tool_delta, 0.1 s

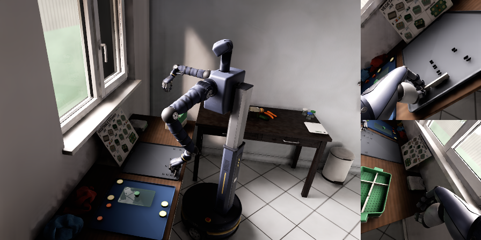R -71 831 2226, 0 100 0, -77 0 -64, 14, tips 15 32 125, 21 61 125, 4 61 126, -12 62 122, -28 63 109. L 24 1092 1372, 0 100 1, 99 0 -16, 0, tips 15 -41 124, 23 -54 126, 6 -55 125, -9 -40 59, -20 -38 54. Base. Camera 1119, 2 45 89, 100 -5 0

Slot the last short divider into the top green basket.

R500500500500500500499t500500500i500500500m500500500r500500500l500500500 L507495479500500501500t502481493i498510496m500508496r500500500l501500500 B500500500
